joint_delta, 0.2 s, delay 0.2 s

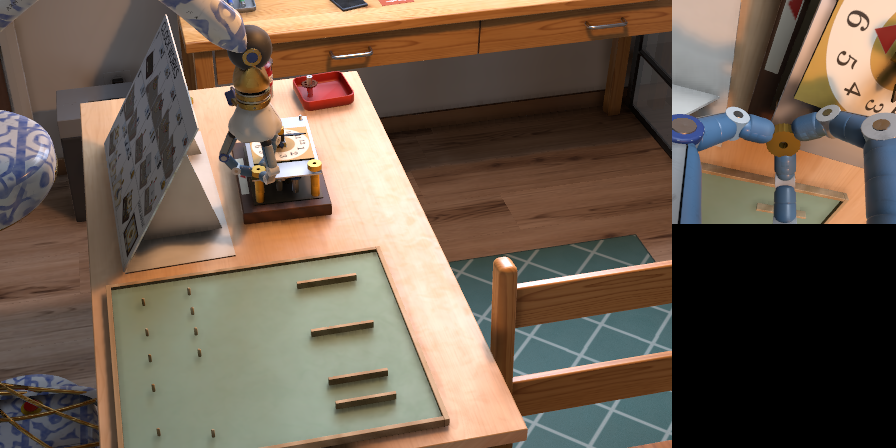R joints 4 47 3 91 -3 42 10, 577 -23 83, 0 0 -100, 98 -18 0, 18, tips 0 -17 131, 15 7 132, -14 9 132. Torso joints 583. Base. Camera 419 -1661 1183, 14 79 -59, 98 -19 -2

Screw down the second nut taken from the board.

R453499432501573501724485t500505497i488497493m511492493 B500500500
